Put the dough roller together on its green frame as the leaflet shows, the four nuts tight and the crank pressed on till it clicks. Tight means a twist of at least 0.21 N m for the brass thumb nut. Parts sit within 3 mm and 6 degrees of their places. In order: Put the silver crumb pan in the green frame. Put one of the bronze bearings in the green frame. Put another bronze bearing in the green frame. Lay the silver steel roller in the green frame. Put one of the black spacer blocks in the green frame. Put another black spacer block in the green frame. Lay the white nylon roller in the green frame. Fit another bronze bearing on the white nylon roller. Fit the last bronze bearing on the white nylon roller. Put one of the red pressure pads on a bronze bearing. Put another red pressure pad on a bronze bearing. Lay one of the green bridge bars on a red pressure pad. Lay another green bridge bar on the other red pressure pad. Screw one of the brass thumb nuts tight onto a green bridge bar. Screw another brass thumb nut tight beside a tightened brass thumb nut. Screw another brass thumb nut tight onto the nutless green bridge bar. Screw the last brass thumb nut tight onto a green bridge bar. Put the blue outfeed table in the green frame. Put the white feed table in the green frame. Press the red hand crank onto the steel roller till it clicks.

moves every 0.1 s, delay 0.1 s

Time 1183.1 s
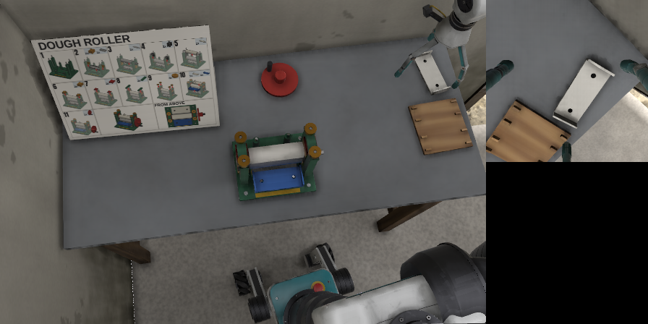C571 R631779415500600500595500530168t500409699i579545700m421545700e670687337

R501508498
R501518498
R502525498
R501525498
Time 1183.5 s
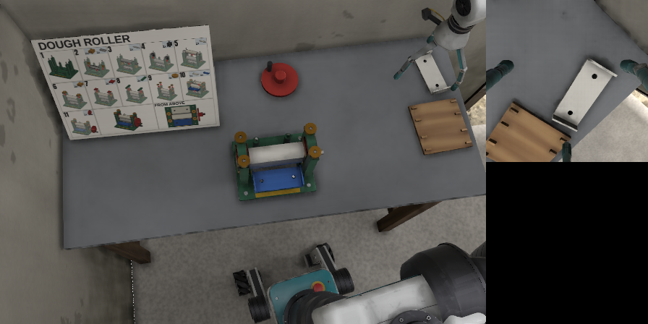C571 R632784415500600500595500530168t500409699i579545700m421545700e670689337

R500520498
R499514497
R498507498
hold
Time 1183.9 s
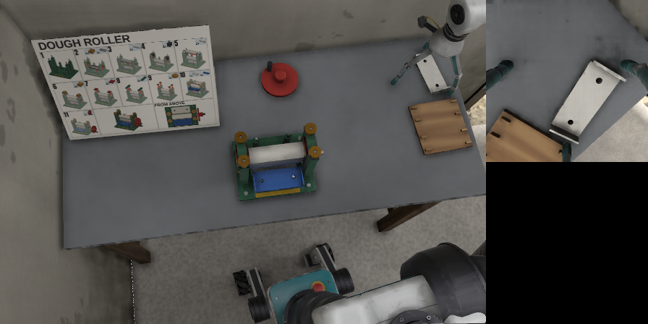C571 R632790415500600500595500530168t500409699i579545700m421545700e669691337

hold
hold
Ri494497500m506497500
Rm507497500
Ri493497500m507497500
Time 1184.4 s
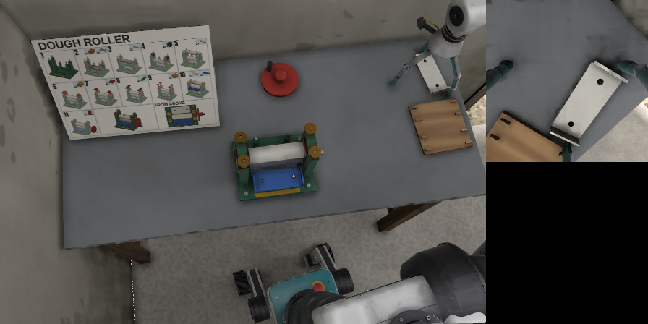C571 R632790415500600500595500530161t500409699i574542700m427542700e669692337

Ri493496500m507496500
Ri493496500m507496500
Ri493496500m506496500
Ri491496500m509496500
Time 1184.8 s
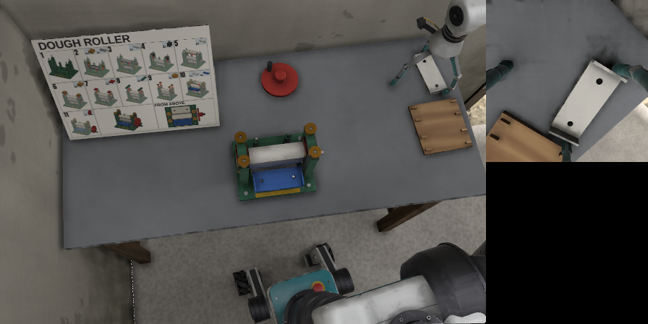C571 R632790415500600500595500530153t500409699i569538699m431538699e669692337

Ri489496500m511496500
Ri487497500m514497500
Ri483497501m518498501
Ri479498502m521498502
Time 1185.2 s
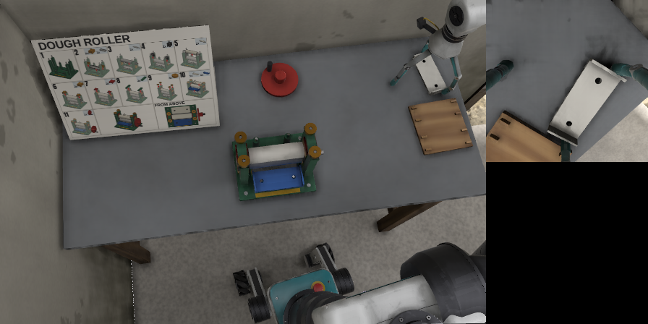C571 R632790415500600500595500530151t500409699i568537698m432537698e669692337

Ri476498503m524499503
hold
hold
R500488499
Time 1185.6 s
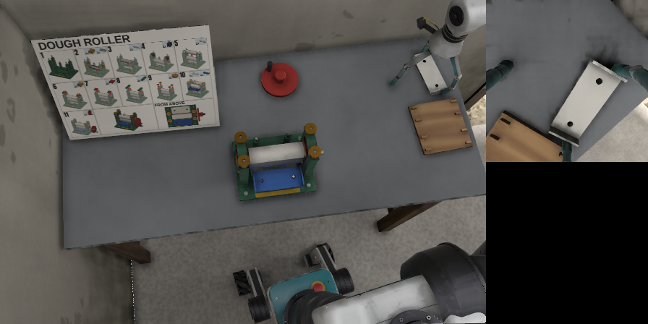C571 R632790415500600500595500530152t500409699i568538699m433539699e669692337

R499476498
R489461493500497500500
R476452485500493500500
R459449478500488500500
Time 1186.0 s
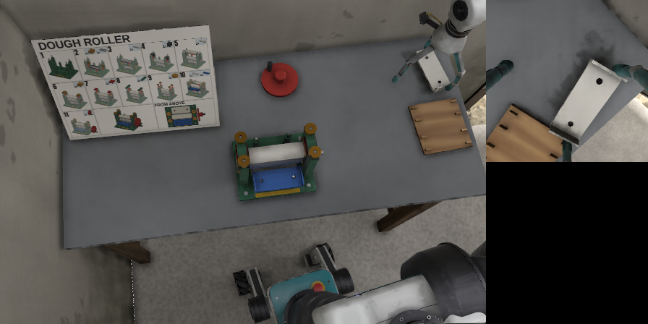C571 R629780413500600501594500533152t500409699i568538699m433539699e671688336

R447453472499484500500e498484503
R439460468499481500500
R436464466499479500500
R435466464499477500500
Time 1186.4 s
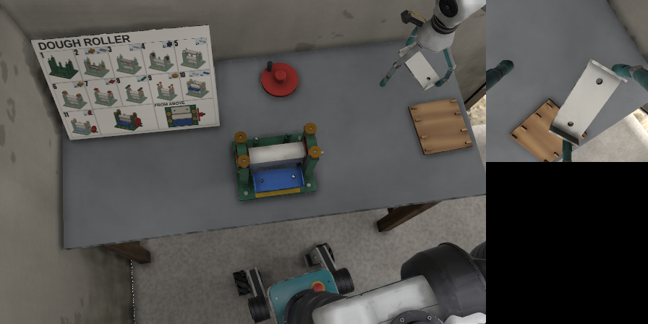C571 R610766404500600500586500552152t500409699i568538699m433539699e669683338

R436465463499476500500
R436464463498475500500
R437464464498474500500
R438465464498474500500e471488521
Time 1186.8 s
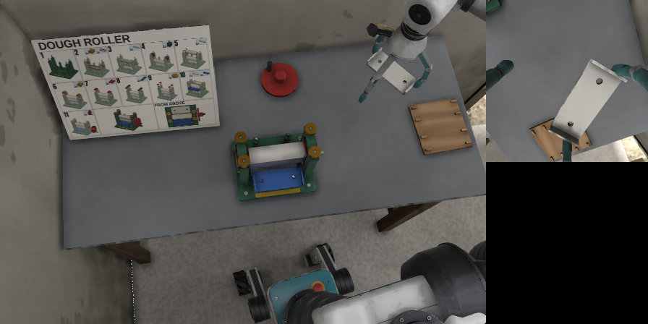C571 R585752390500600499564501577152t500409699i568538699m433539699e662680344

R439467464499474500500e468486521
R438466465499474500500
R436465465499474500500
R435465464499474500500
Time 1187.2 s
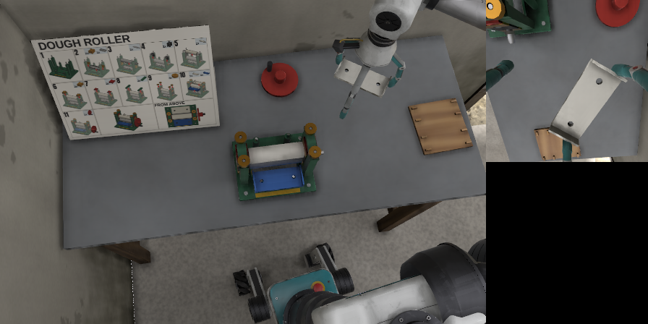C571 R567742380501600498541501591152t500409699i568538699m433539699e649675352

R434465463499475501500
R435466462499476501500
R436466462499477500500
R436469464499479500500e443481513
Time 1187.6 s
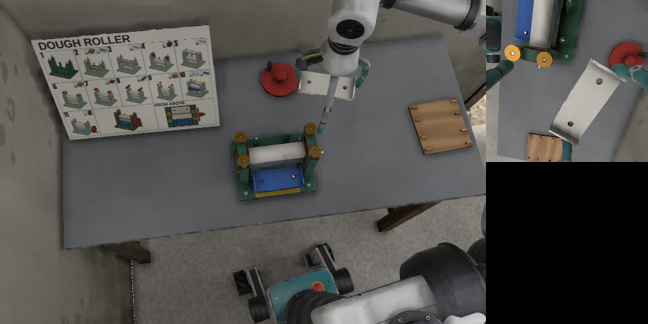C571 R544731367501600497512502599152t500409699i568538699m433539699e630670359

R438476466499480500500
R445499469500483500500
R455526473500487501500
R471552483500492501500
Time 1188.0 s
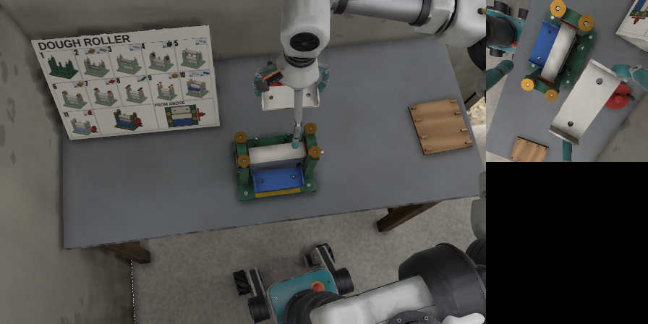C571 R525729357502600497491503600152t500409699i568538699m433539699e611668362

R484566493
R494565499
R498557500
R499545499
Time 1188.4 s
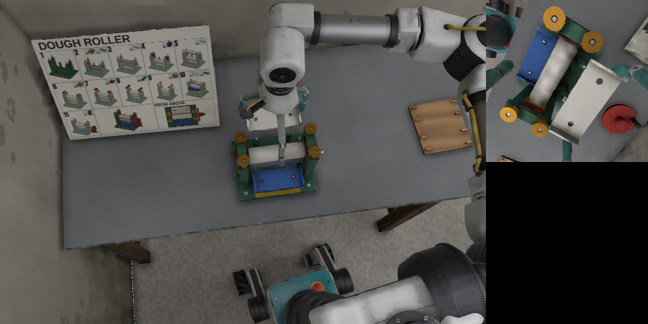C571 R521751356502600497488503599152t500409699i568538699m433539699e608679363

R499536498
R499528498
R499522498
R499514498
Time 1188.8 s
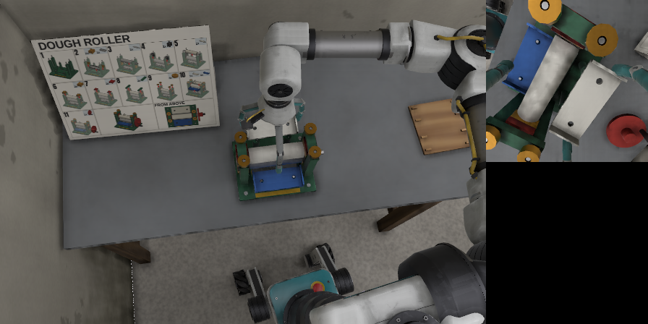C571 R521762355501600497488503599152t500409699i568538699m433539699e608685362

hold
hold
hold
hold
R500500496498500499500
